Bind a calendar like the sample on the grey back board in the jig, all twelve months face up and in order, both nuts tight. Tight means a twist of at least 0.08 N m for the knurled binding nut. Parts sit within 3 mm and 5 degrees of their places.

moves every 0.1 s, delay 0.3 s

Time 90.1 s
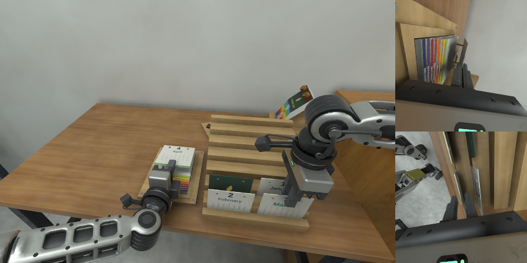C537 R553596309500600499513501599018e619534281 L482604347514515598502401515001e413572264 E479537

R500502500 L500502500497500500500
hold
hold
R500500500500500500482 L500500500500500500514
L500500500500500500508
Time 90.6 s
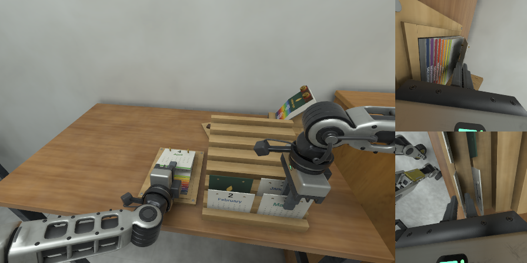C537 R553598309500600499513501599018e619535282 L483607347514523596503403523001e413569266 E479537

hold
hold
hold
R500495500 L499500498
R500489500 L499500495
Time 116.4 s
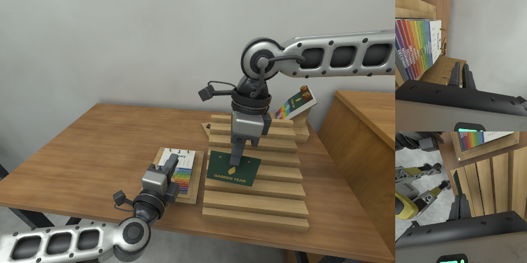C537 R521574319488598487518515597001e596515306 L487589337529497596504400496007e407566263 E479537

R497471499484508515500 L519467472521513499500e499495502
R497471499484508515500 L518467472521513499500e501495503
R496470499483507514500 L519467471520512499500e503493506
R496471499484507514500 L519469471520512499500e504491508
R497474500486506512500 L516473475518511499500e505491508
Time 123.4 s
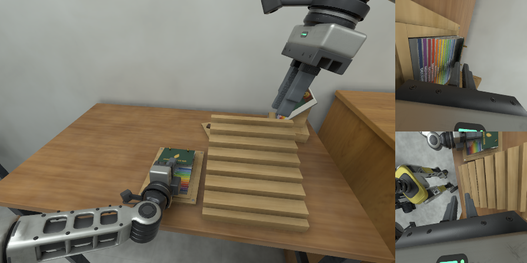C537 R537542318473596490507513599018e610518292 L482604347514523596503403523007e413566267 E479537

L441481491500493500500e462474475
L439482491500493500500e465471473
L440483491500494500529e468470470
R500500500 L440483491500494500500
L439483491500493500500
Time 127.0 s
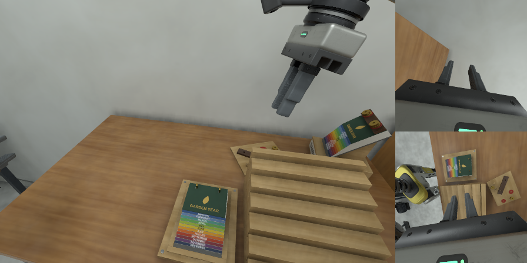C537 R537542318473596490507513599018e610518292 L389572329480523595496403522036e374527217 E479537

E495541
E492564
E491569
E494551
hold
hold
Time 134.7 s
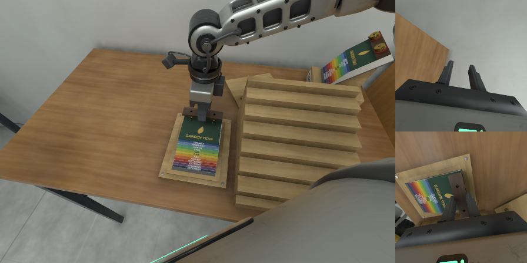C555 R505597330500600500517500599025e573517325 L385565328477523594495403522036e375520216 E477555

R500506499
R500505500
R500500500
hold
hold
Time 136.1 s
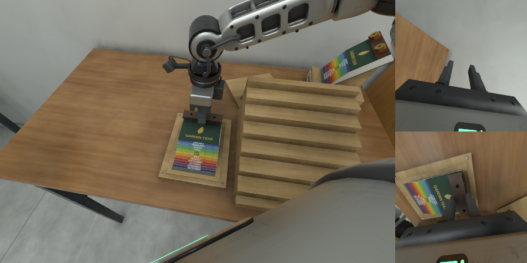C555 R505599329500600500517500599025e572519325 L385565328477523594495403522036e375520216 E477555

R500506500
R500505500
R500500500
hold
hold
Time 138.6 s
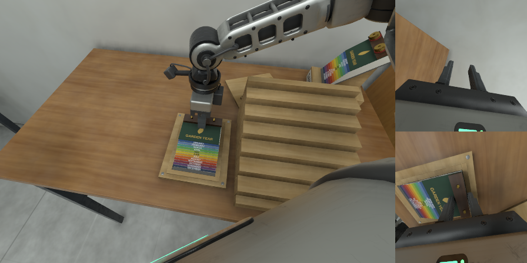C555 R505603329500600500517500599032e572521326 L385565328477523594495403522036e375520216 E477555

R502483508500497500500
R505475517500493500504
R511473530500487500500
R518478541500480500500
R526486547500475500500
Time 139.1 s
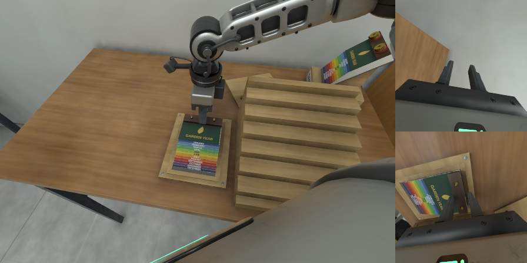C555 R506598332500600500513500599032e573519325 L385565328477523594495403522036e375520216 E477555

R533494549500472500500
R538499547500470500500
R540500543501469500500e512503495
R545500534501469499500e515502493
R551499524501470499500e522503489
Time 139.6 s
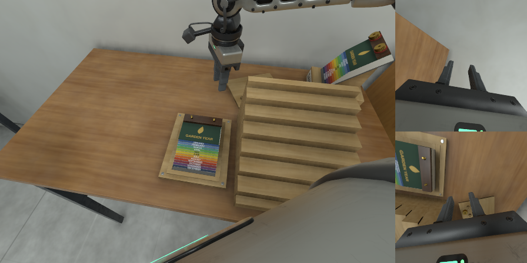C555 R519590355500600499471500596036e580518322 L385565328477523594495403522036e375520216 E477555

R557501517500471500500e527506485
R559502513500471500500e527505483
R553505509500475500500
R544509506501480500500
R533516501500488499500
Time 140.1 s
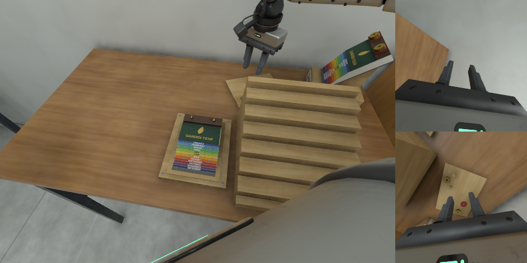C555 R547590370500600500424500565036e591521317 L385565328477523594495403522036e375520216 E477555

R523523498500495499500
R517527495
R515526495
R512520496
R507513498
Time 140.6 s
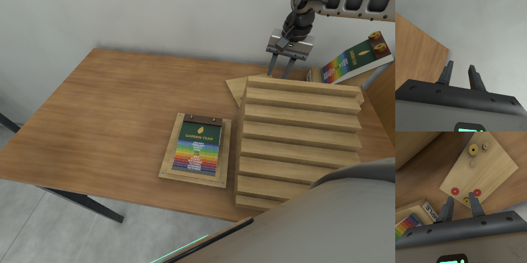C555 R567598371500600500410500543036e600524311 L385565328477523594495403522036e375520216 E477555

R503506499
R501502500
hold
hold
hold
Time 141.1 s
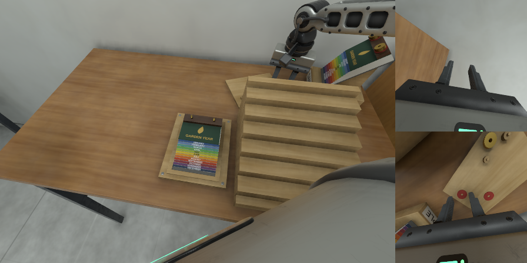C555 R571606370500600500410500543036e602527309 L385565328477523594495403522036e375520216 E477555

R499501500
R499504500
R499506500
R499505501
R499505501
R499506500
R500506500
R501505500
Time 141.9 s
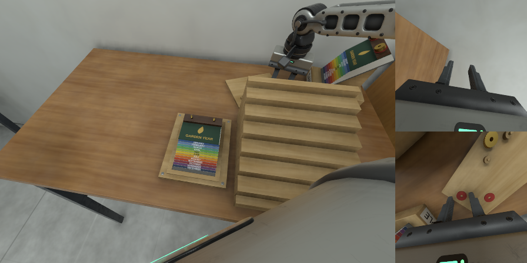C555 R571608370500600500410500544036e601528310 L385565328477523594495403522036e375520216 E477555

R500505500
hold
R500500500
hold
hold
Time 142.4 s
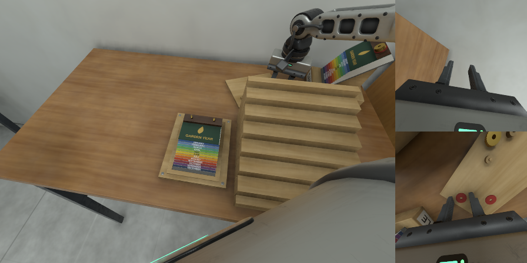C555 R571611370500600500410500544036e600529310 L385565328477523595495403522036e375520216 E477555

hold
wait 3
R500500500500500500464
hold
hold
hold
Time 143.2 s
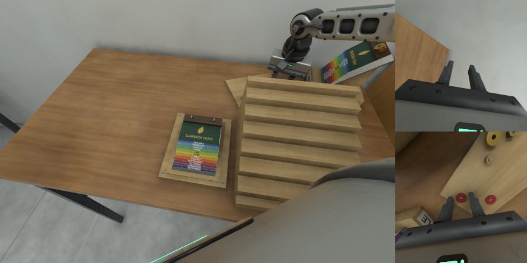C555 R571611370500600500410500543036e600529310 L385565328477523594495403522036e375520216 E477555

hold
R500496500
R500491500
R500488500
R500489500
R500493500
hold
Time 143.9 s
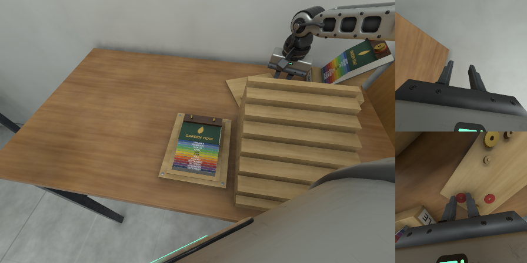C555 R571609370500600500410500544023e601528310 L385565328477523594495403522036e375520216 E477555

hold
hold
R496495501
R491488502500499500500
R481478505500498500500
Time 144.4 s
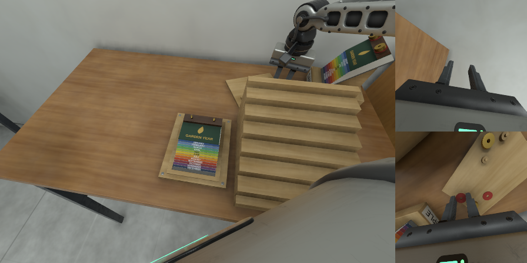C555 R571606370500600500410500543023e602528309 L385565328477523594495403522036e375520216 E477555

R470471506500497500500
R458474503500496500500
R450482499500495500500
R444491496500494500500
R442497492500493500500e470493518
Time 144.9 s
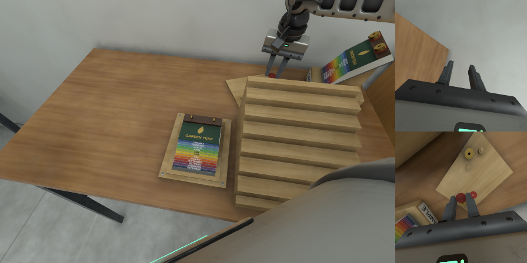C555 R560595372500600500409500540023e599525312 L385565328476523594495403522036e375520216 E477555

R442500488500493500500
R445500484500493501500
R450501474499493501500
R455500464500494500500
R458500459500494500500
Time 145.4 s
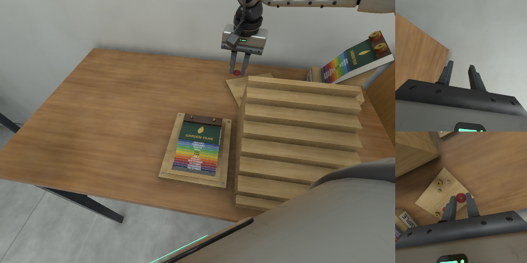C555 R529592368500600500404500529023e584521321 L385565328476523594495403522036e375520216 E477555

R460500457500494501500e480494506
R464501458499495500500
R470502460499496500500
R480505465500497501500
R490506471500498501500
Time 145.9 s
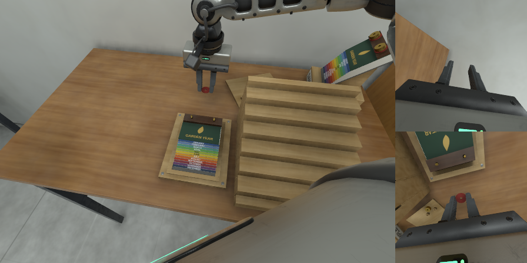C555 R505592347500600500402500517023e573520325 L385565328476523594495403522036e375520216 E477555

R496505480
R498504488
R499505494
R499507498
R500505500
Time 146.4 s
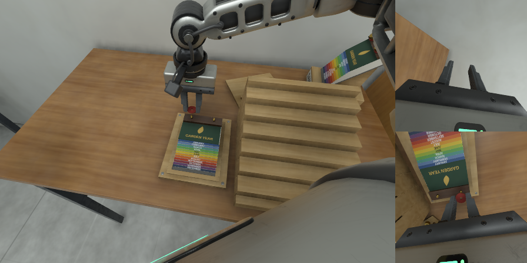C555 R497594332500600500401500513023e567520327 L385565328477523594495403522036e375520216 E477555

hold
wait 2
R500501501
R500503501
R500505501
R499506501
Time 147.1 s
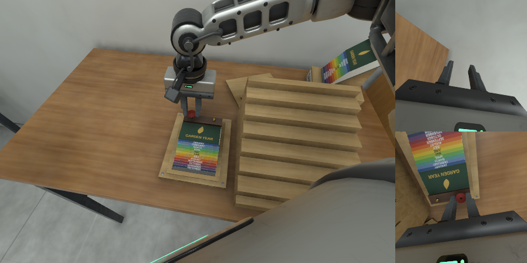C555 R497596331500600500401500513023e566521327 L385565328477523594495403522036e375520216 E477555

R499506500
R500506500
R500505500
R500505500
R500505500
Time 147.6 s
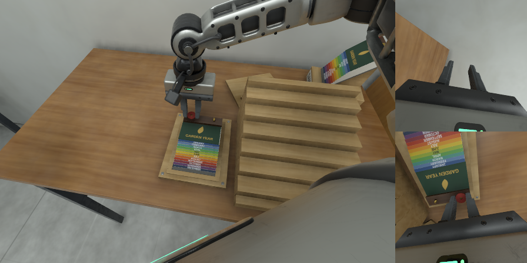C555 R497599331500600500401500513023e566522327 L385565328477523594495403522036e375520216 E477555

hold
R500500500
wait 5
R500500500500500500515
R500500500500500500509
hold
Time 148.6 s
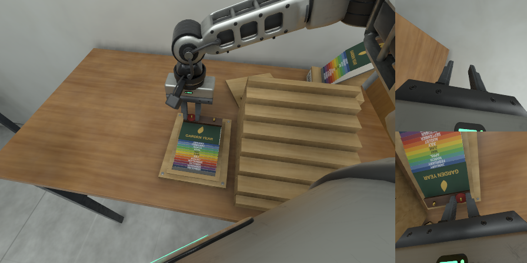C555 R497601331500600500401500513023e565523327 L385565328477523594495403522036e375520216 E477555

hold
hold
R500497500
R501492501
R504488508500502500500
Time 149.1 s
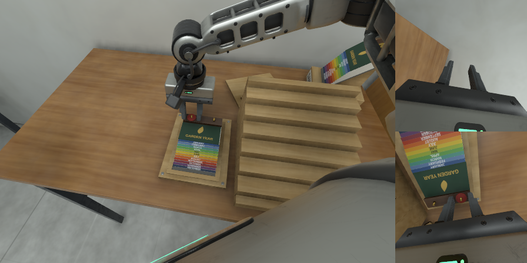C555 R497601331500600500401500513032e565523327 L385565328477523594495403522036e375520216 E477555

R510486519500506500504
R519489532500510500500
R529495542500514499500
R535499547500516500500
R538500548500517500500
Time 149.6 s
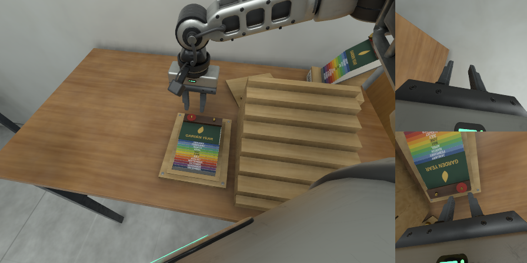C555 R500596337500600500402500520036e568522327 L385565328477523595495403522036e375520216 E477555

R542501546500517500500
R545503543500517500500e515501494
R549506538501517500500
R552508534501516499500
R552511529500515499500
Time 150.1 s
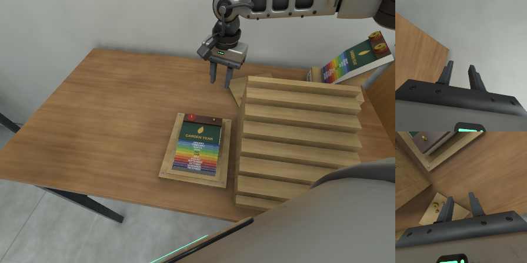C555 R521596362500600499413500549036e578523323 L385565328477523594495403522036e375520216 E477555

R550512526500514500500
R543514520501511500500
R534516513501506500500
R524514508500502499500
R515510504500501499500
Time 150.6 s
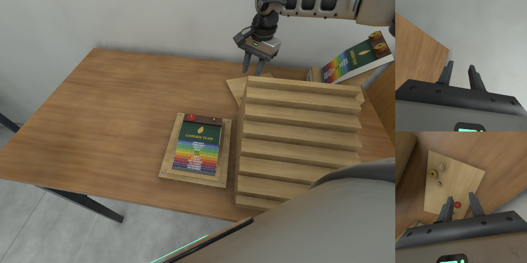C555 R549601379500600499430500572036e585526320 L385565328477523594495403522036e375520216 E477555

R506506501
hold
R501500500
hold
hold
